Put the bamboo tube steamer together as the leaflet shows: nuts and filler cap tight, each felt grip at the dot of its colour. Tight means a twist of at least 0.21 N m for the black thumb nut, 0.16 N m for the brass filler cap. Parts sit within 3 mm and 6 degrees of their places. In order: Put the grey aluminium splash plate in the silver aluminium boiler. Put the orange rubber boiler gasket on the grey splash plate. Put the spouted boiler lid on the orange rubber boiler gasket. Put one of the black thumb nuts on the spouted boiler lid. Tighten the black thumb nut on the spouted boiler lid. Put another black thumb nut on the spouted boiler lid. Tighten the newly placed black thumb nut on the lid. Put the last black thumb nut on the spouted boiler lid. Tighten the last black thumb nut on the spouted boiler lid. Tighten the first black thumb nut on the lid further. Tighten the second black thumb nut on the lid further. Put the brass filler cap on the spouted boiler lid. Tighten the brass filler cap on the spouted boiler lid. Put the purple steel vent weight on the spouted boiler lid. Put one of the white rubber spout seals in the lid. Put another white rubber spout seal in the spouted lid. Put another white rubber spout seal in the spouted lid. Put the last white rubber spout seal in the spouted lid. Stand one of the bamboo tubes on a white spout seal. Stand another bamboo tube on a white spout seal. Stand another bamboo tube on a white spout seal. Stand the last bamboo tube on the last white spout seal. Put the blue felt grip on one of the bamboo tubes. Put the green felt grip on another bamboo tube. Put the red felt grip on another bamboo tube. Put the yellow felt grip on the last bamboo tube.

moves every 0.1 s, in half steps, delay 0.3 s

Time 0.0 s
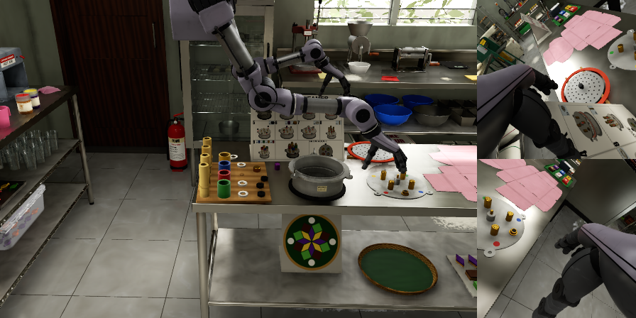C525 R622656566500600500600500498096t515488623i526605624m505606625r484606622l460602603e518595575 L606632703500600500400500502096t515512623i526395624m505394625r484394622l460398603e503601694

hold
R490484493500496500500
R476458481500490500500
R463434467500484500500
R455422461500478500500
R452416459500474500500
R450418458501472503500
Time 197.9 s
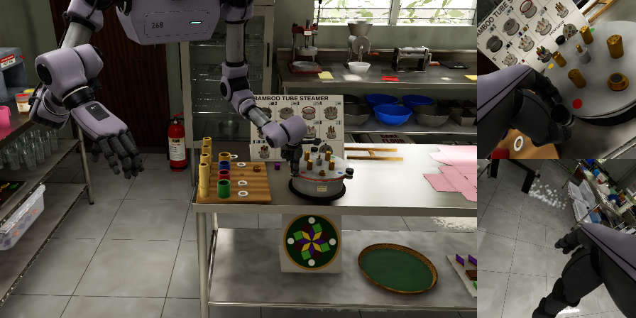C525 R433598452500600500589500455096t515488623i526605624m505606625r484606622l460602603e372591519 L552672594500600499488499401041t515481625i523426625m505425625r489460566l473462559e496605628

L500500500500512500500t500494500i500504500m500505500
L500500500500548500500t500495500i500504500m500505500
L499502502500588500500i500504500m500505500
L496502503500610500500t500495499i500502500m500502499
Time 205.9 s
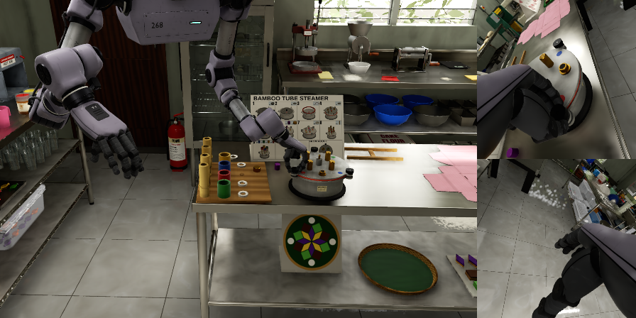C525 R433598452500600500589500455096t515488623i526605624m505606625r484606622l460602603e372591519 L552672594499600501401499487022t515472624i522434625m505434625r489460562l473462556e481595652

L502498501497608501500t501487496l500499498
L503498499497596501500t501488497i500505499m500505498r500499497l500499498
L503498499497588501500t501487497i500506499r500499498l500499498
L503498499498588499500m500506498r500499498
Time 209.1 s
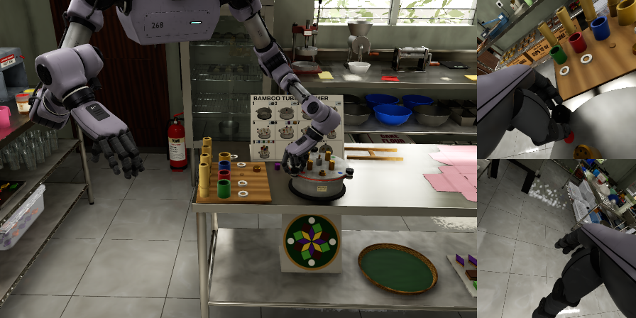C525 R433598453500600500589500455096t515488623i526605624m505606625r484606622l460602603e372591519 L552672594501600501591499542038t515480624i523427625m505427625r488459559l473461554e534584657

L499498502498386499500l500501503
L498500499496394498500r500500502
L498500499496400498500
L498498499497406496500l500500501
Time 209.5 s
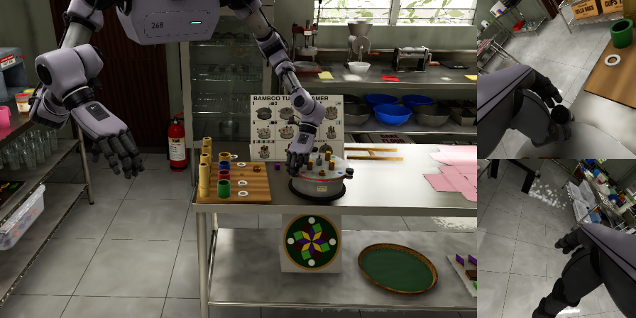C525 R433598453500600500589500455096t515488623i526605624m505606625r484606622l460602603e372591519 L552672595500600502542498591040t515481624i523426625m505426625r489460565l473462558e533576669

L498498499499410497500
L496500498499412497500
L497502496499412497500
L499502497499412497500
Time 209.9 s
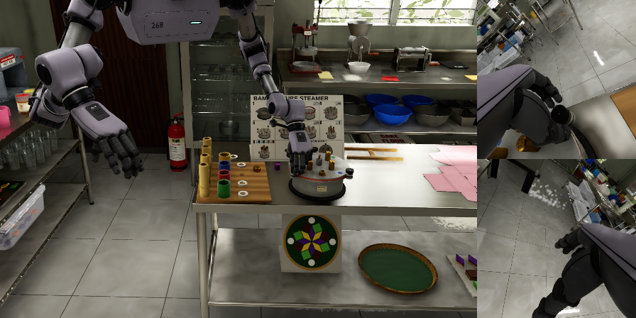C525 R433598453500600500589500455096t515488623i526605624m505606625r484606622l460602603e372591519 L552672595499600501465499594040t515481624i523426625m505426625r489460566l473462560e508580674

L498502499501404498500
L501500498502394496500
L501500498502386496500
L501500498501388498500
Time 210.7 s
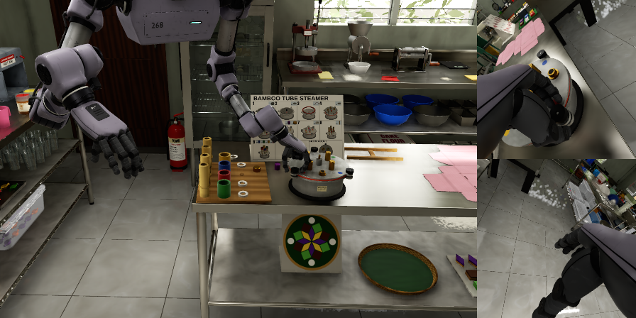C525 R433598452500600500589500455096t515488623i526605624m505606625r484606622l460602603e372591519 L552672594499600499403499475040t515481624i523426625m505426625r489460566l473462560e481596650

L500500500504386502500
L502498501504386502500
L502496501504416502500
L500498500504458502500
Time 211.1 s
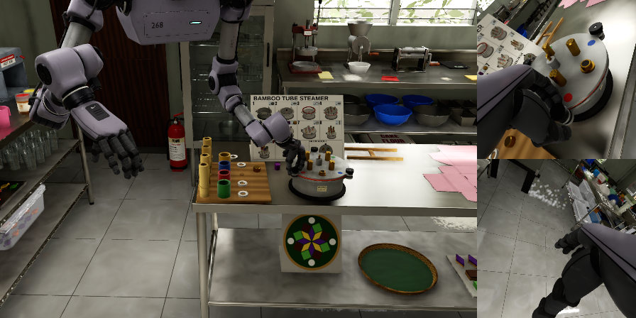C525 R433598452500600500589500455096t515488623i526605624m505606625r484606622l460602603e372591519 L551672594500600498453498412040t515481624i523426625m505426625r489460566l473462560e488603633

hold
hold
Lt500499500
L499500502500502500500t500496500i500504500m500503500
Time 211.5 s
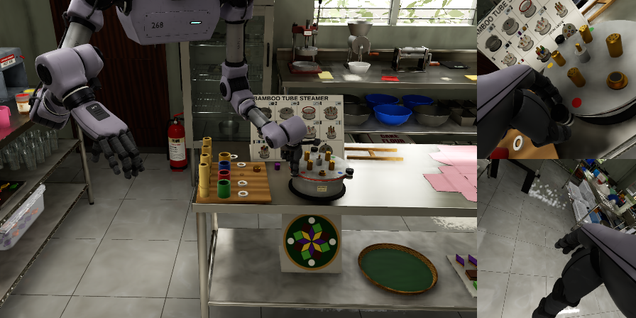C525 R433598453500600500589500455096t515488623i526605624m505606625r484606622l460602603e372591519 L552672594500600499489499401040t515481624i523426625m505426625r489460566l473462560e496605628

L499500502500504500500t500495500i500505500m500505500
L499500502500506500500t500495500i500505500
L500500500500512500500t500495500i500505500m500504500
L500500500500548500500t500496500i500505500m500504500
L500502500500588500500t500499500i500501500m500501500
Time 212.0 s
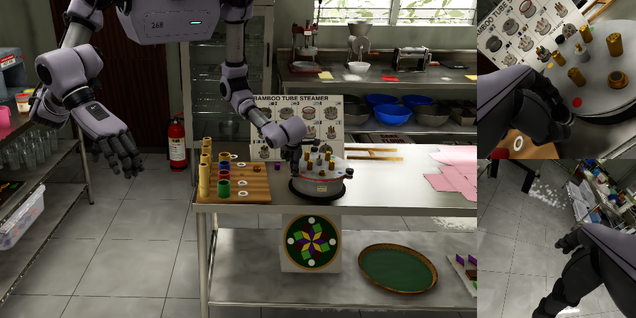C525 R433598452500600500589500455096t515488623i526605624m505606625r484606622l460602603e372591519 L551672594500600500487499401032t515477624i523429625m505430625r489460566l473462560e495605628

L497502501500610500500t500494498i500503499m500502499r500500499l500500499
L500500500499614497500t501487496i500506498m500505498r500500497l500500497
L501498498499616497500t501484495i499509497m500506497
L500498500498616499500t501483495i499509498m500507498r500500497
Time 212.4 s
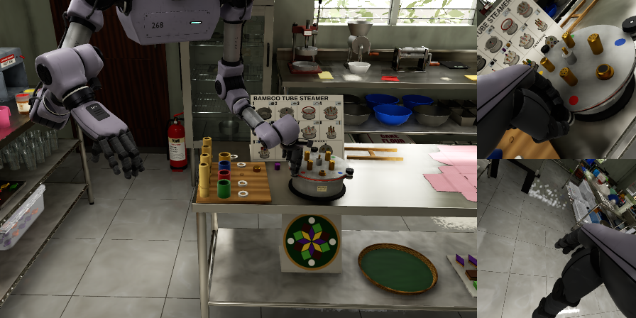C525 R433598452500600500589500455096t515488623i526605624m505606625r484606622l460602603e372591519 L551672594499600500447499415026t515474625i522432626m505433625r489460566l473462560e486602635

L500496500498616499500t501483495i499510498r500500497l500500498
L501496498498614499500t502482494i499511497m500509497l500500498
L501498498497616501500i499512497r500500497l500500498
L501496498497612501500t502484495i499511497m500509497r500499497l500500498
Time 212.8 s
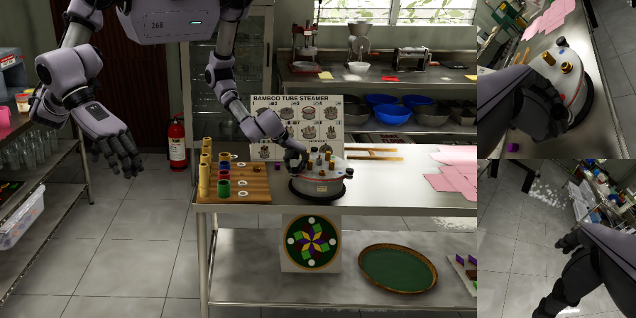C525 R433598453500600500589500455096t515488623i526605624m505606625r484606622l460602603e372591519 L551673594499600501404499472022t515471623i522433625m505434624r489460563l473462557e481597648

L501496498497604501500t501485496i499509498m500508498l500499498
L501498498497594501500t501485496m500507498r500499497l500499498
L501498498497588501500t501487496i499507498m500506498r500499498l500499498
L501498498497588501500t502488497i500506498m500505498l500499498
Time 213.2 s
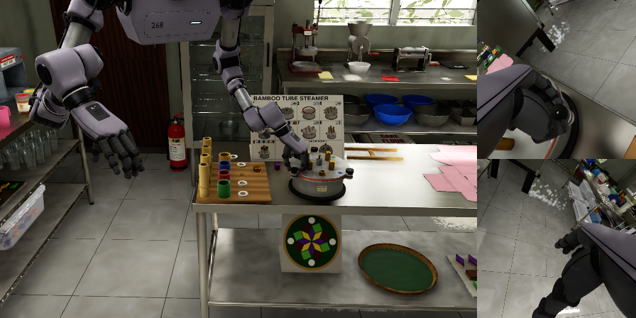C525 R434599453500600500589500455096t515488623i526605624m505606625r484606622l460602603e372591519 L551672595500600502419499558022t515471624i522433625m505434624r488459559l473462554e492586668

L501498498499588502500t502490498i500504499m500503499r500499499
L501498498502590501500t502490498r500499499l500499499
L499500497502592501500t501490498
L499498497501600503500
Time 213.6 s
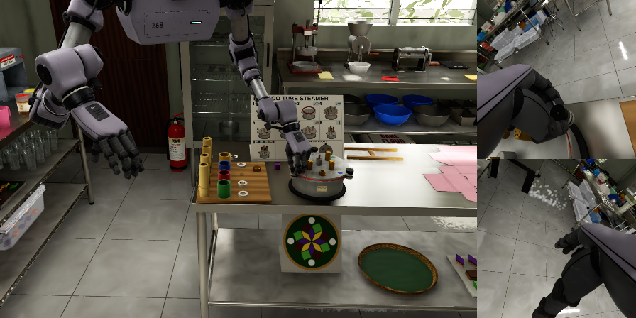C525 R433598453500600500589500455096t515488623i526605624m505606625r484606622l460602603e372591519 L552672595501600501463500593022t515472624i522434625m505435625r488458557l473461552e506581674

L499498497500606504500t500491498
L499498497500614504500
L499500497501616503500m500502499
L499500497501614503500t499491498i500503499
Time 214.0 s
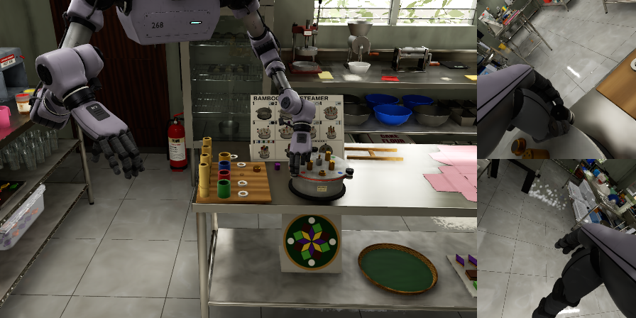C525 R433599453500600500589500455096t515488623i526605624m505606625r484606622l460602603e372591519 L552672595502600501537499593023t516472624i522434625m505435625r488457556l472460551e531575670

L499498497501616503500
L498498499504614502500
L499500497504616500500
L497498496504594500500
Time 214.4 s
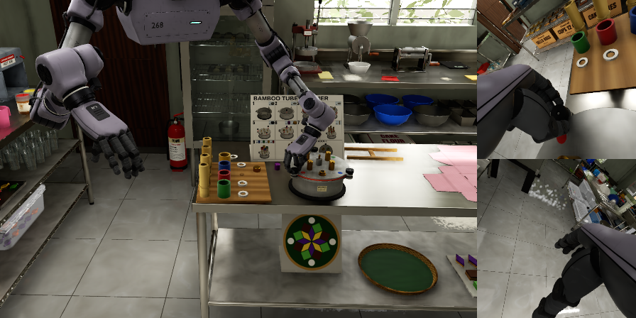C525 R434598453500600500589500455096t515488623i526605624m505606625r484606622l460602603e372591519 L552672594501600499593499536023t516473624i522434625m505435625r488457556l472460551e534586655

L496498498504550500500t500490497i500505499m500503499
L498498499t499490497
L498498499
Li500506499m500503499
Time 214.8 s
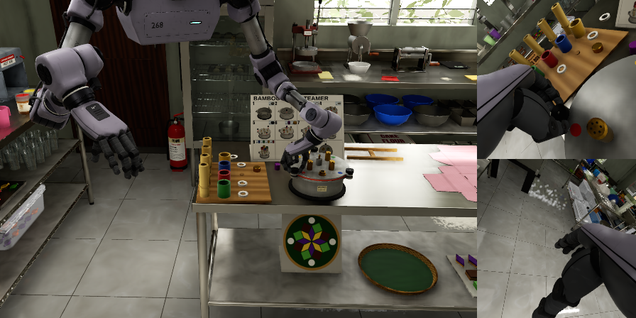C525 R433598452500600500589500455096t515488623i526605624m505606625r484606622l460602603e372591519 L552672594500600498595499470023t516472624i522433625m505435625r488457556l472460551e527596641

Lt499494498i500503499m500502499
L496500500502498501500t500499500i500501500m500501500
L496500500502496501500t500501500i500499500m500499500
L497500501502494501500
L497502501501474498500i500498500m500498500
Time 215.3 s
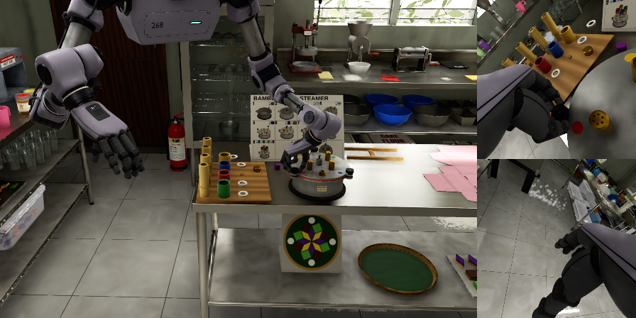C525 R433598453500600500589500455096t515488623i526605624m505606625r484606622l460602603e372591519 L552672594500600499593499464023t516472624i522433625m505435624r488457556l472460551e526597639

L499502502501434498500t500500499i500498500m500498500
L501500503500400500500t500503500i500495500m500495500
L501498503499388502500t500507500i501494500m500493500r500502504l500501504
L498500504499384502500t499507500i500496500r500501505
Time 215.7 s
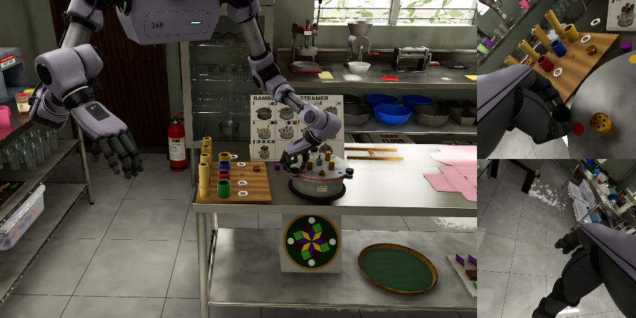C525 R433598452500600500589500455096t515488623i526605624m505606625r484606622l460602603e372591519 L552672594501600499597499478027t516475624i522432625m505433625r488457556l472460551e529594644

L499500502499382502500t499504500r500501505l500501505
L499500502500384500500t499500500m500499501r500501506l500501504
L500498500498386499500t500499500r500501505l500501504
L499500502498388499500r500501504
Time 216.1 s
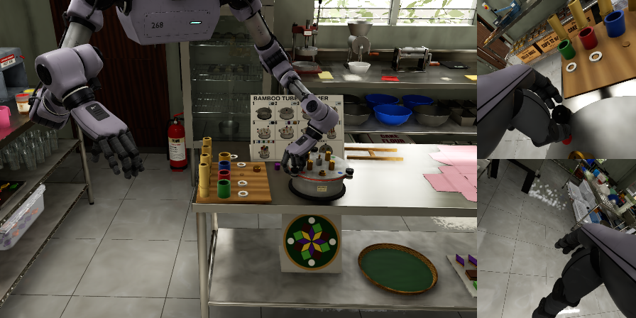C525 R433598452500600500589500455096t515488623i526605624m505606625r484606622l460602603e372591519 L552672594501600501584499554040t515481624i523426625m505427625r488459560l473461555e534580662

L498500504498396499500
L497500501498400499500
L496500498497408496500
L496500498497412496500
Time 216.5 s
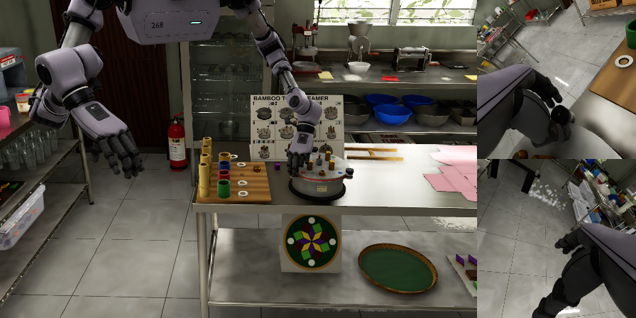C525 R433598453500600500589500455096t515488623i526605624m505606625r484606622l460602603e372591519 L552672594500600502529498596040t515481624i523426625m505426626r489460565l473462559e529575672

L496502498499412497500
L498502499501410498500
L499502497501410498500
L501500498501402498500
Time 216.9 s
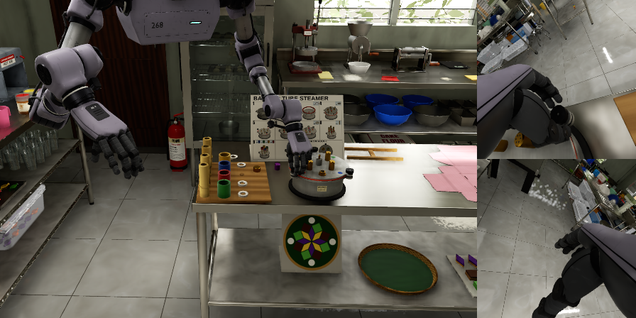C525 R433598452500600500589500455096t515488623i526605624m505606625r484606622l460602603e372591519 L552672594499600500455499589040t515481624i523426625m505426626r489460566l473462559e501582673

L501500498502392496500
L501500498502388496500
L501500498502382496500
L500500500501382498500
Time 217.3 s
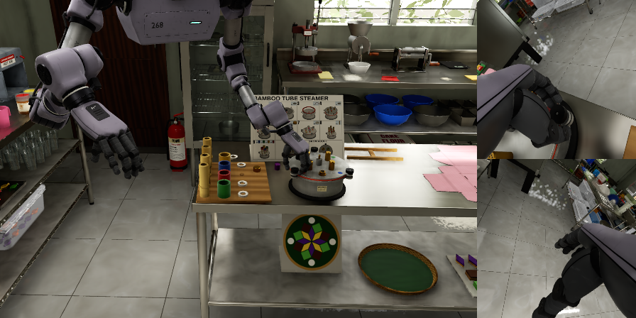C525 R433598453500600500589500455096t515488623i526605624m505606625r484606622l460602603e372591519 L551672594498600500410498543040t515481624i523426625m505426626r489460566l473462559e486589663

L500498500501384498500
L500498500503386499500
L500498500504384500500
L500498500504384502500
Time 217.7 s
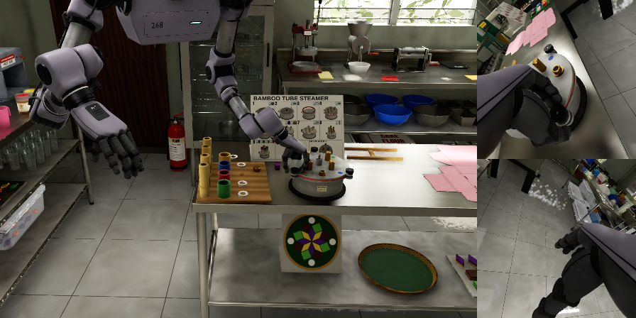C525 R433598452500600500589500455096t515488623i526605624m505606625r484606622l460602603e372591519 L552673594499600499404499472040t515481624i523426625m505426626r489460566l473462559e481597649

L500498500504386502500
L500496500504420500500
L500496500504464500500
hold
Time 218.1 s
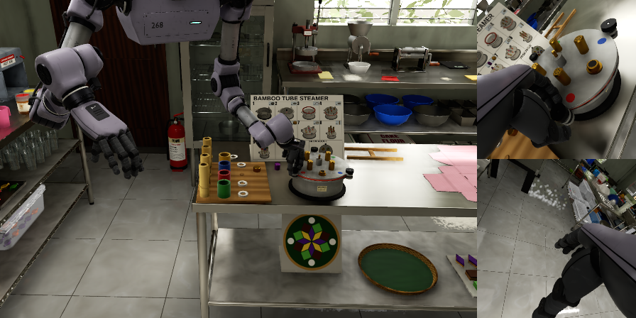C525 R433598452500600500589500455096t515488623i526605624m505606625r484606622l460602603e372591519 L551673594500600498464498407040t515481624i523426625m505426626r489460566l473462559e493604630

hold
L500500500500504500500t500499500i500501500m500502500
Lt500496500i500505500m500505500
L500502500500504500500t500495500m500506500
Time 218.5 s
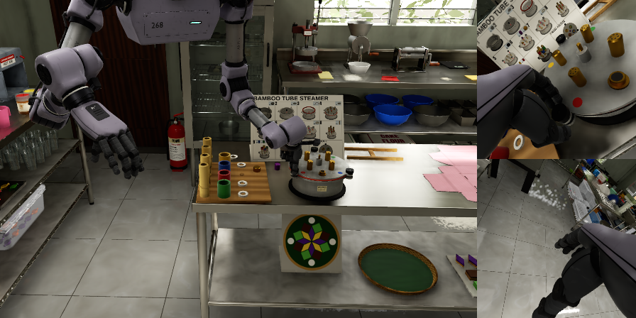C525 R433598453500600500589500455096t515488623i526605624m505606625r484606622l460602603e372591519 L551672594500600500489500401040t515481624i523426625m505426626r489460566l473462559e496605628

L500502500500512500500i500505500m500506500
L500500500500550500500t500496500i500505500m500505500
L498500499500590500500t500497500
L497500501500610500500t500496500i500501500m500501500
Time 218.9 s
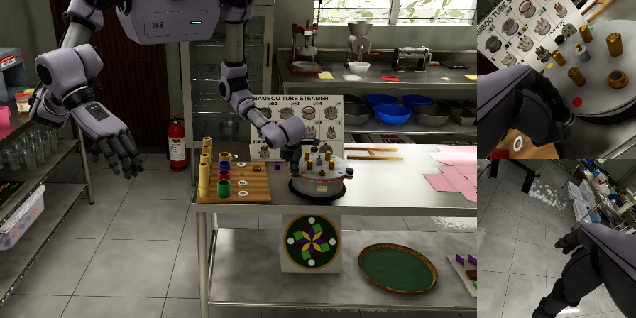C525 R433598452500600500589500455096t515488623i526605624m505606625r484606622l460602603e372591519 L552672594500600499486499401031t515477624i523430625m505431626r489460566l473462559e495605628

L501500498500612500500t499500500i500502499m500502499
L502500496498616499500t500496499i500505499m500503499
L499498497498616499500t501492498i499507498m500506498r500500497l500500497
L498498499496616498500t501487496i499509498m500508497
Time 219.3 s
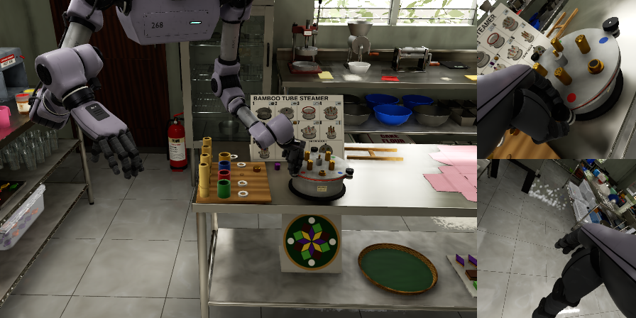C525 R433598453500600500589500455096t515488623i526605624m505606625r484606622l460602603e372591519 L551672595499600500431499428026t515473624i522431626m505434626r489460566l473462559e483601639

L499498497496616498500t501488497m500508497r500500497
L499498497497616501500r500500497l500500498
L499498497497612501500t501490497l500500498
L499498497497604501500r500500497l500500498
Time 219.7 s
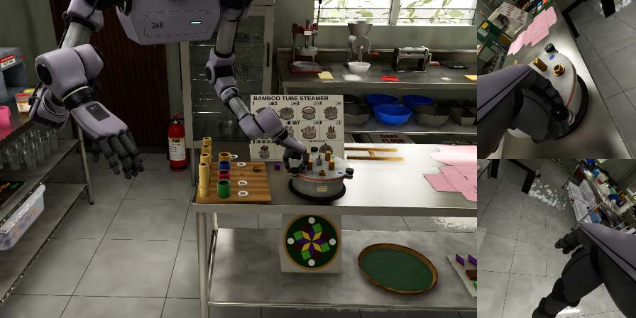C525 R433598453500600500589500455096t515488623i526605624m505606625r484606622l460602603e372591519 L552673595499600502400499502023t515472624i522433625m505435625r489460563l473462556e483592658

L499498497497594501500t501490498i499507499m500507498r500499497l500499498
L497498496497588501500t502490498i500506499m500506498l500499498
L498498499499588502500t502490498r500499498l500499498
L498498499499588502500t502492498i500503498m500504498r500499498l500499498
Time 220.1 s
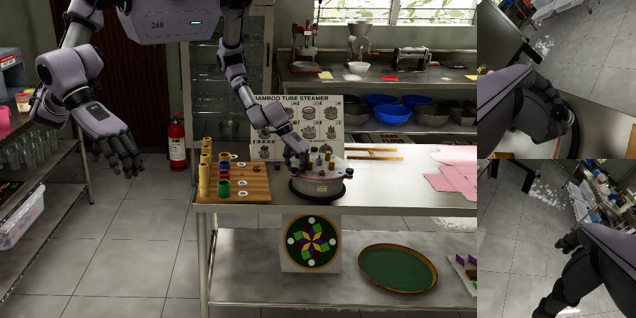C525 R434599453500600500589500455096t515488623i526605624m505606625r484606622l460602603e372591519 L552673595500600502425499566023t514472624i522434625m505435625r489460560l473462554e493586668

L498500499499590502500t501493499i500503499m500503499
L498500499501592503500t501494499i500502499r500499499l500499499
L496498498501600503500t501491498i500503499r500499499
L496498498501606503500
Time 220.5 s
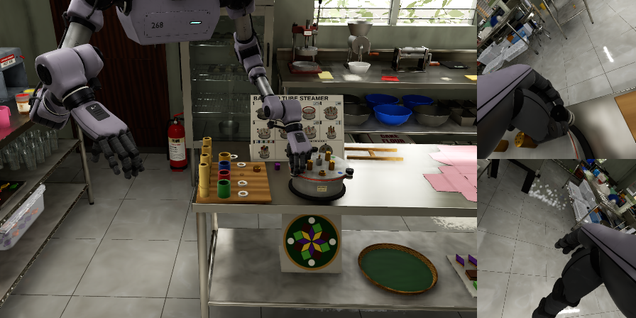C525 R433598453500600500589500455096t515488623i526605624m505606625r484606622l460602603e372591519 L552673594501600501478499598023t515473624i522435625m505436625r488458557l472461552e511579674

L498498499501614503500t501489497i500505499m500505498
L498498499501616503500
L498498499501616503500
L498500499503614504500
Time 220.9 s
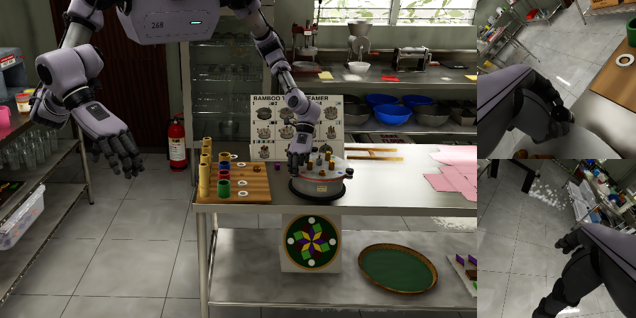C525 R434599453500600500589500455096t515488623i526605624m505606625r484606622l460602603e372591519 L552672594502600500555499584023t515474624i522435625m505436625r488457556l472460551e533577667

L498500499504616502500
L498500499504616500500t499490498m500504499
L498498499504594500500
L498498499504552500500
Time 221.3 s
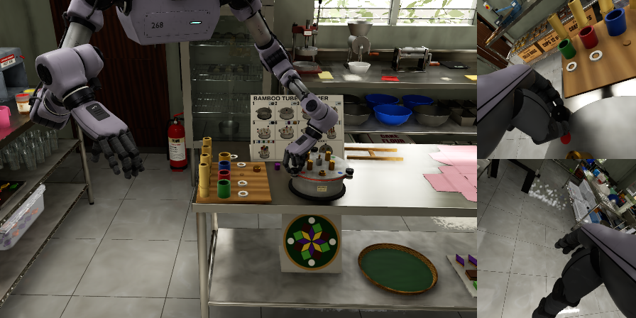C525 R433598453500600500589500455096t515488623i526605624m505606625r484606622l460602603e372591519 L552672594501600498599499517023t516474624i522435625m505437625r488457556l472460551e532590650

L498498499
hold
Lt499492498i500504499
L498500499t499496499i500502499m500502499
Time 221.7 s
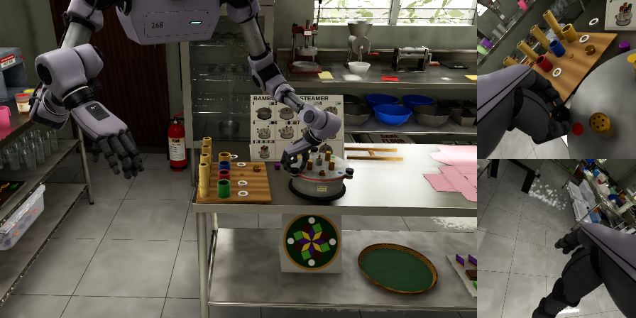C525 R433598453500600500589500455096t515488623i526605624m505606625r484606622l460602603e372591519 L552672594500600498593499464023t515474624i522435625m505437625r488457556l472460551e525597640

L498502499502496501500t500499500i500501500m500501500
L498502499502494501500t500501500i500499500m500499500
L500500500500494500500
L500500500500476500500t500501500i500499500m500498500
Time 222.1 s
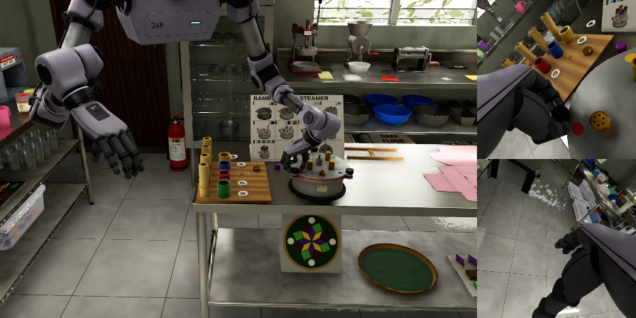C525 R433598453500600500589500455096t515488623i526605624m505606625r484606622l460602603e372591519 L552672594500600499593500464024t515474624i522434625m505436625r488457556l472460551e525597639

L500502500500434500500t500501500i500499500
L501500503500400500500t500504500i500495500m500495500
L500498504500386500500t500506500i501493500m500491500r500502504l500502504
L499498502500386500500r500501505l501502505
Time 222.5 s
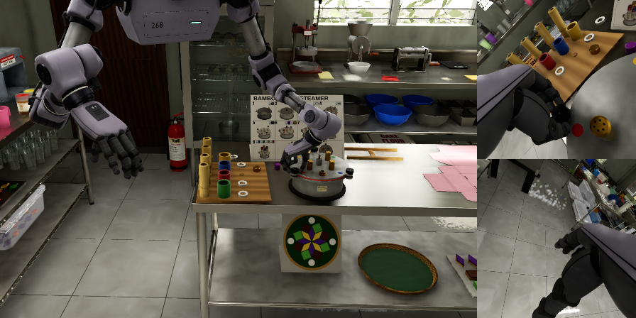C525 R433598452500600500589500455096t515488623i526605624m505606625r484606622l460602603e372591519 L552673594500600500597500477027t515476624i522433625m505435626r488457556l472460551e527596641

L500500500497386501500t500502500r500501505l501502506
L502500501497386501500r500501506l500501505
L499500502498386499500r500501505
L497502501498388499500r500501504
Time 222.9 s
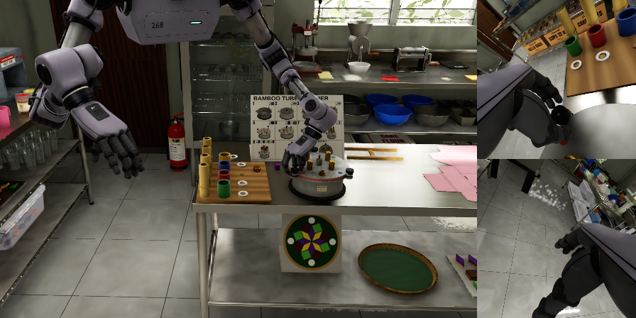C525 R433598452500600500589500455096t515488623i526605624m505606625r484606622l460602603e372591519 L552673594501600501578499562040t515481624i523426625m505426626r488458560l473462556e534581662

L497502501496394498500
L500500500497400496500
L498498499499408497500
L497500501499414497500
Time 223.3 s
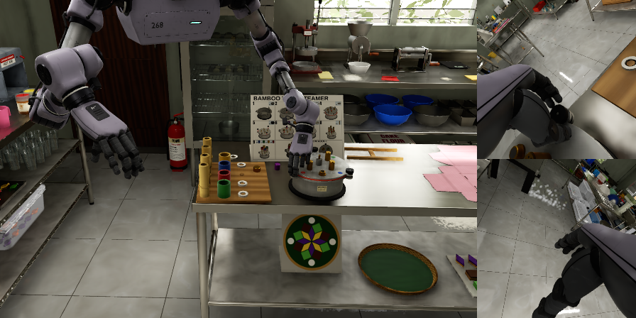C525 R433598453500600500589500455096t515488623i526605624m505606625r484606622l460602603e372591519 L552673595499600502510499599040t515481624i523426625m505426626r489460565l473463559e524576673

L497500501499416497500
L498500499499414497500
L498500499499410497500
L498500499502406496500
